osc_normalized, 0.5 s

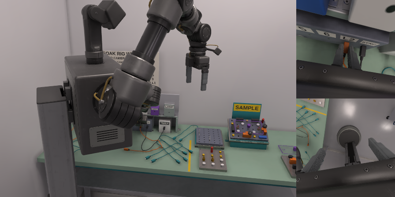R 457 -27 558, 0 0 -100, 0 -100 0, 110. L 459 686 55, 31 54 -78, 86 -51 0, 12. Base. Camera -119 -993 883, 33 88 -33, 94 -35 0

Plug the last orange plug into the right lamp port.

[0.000, 0.000, 0.000, 0.000, 0.000, 0.000, -1.00, -0.032, -0.052, 0.089, 0.000, 0.000, 0.000, 0.55, 0.000, 0.000, 0.000]
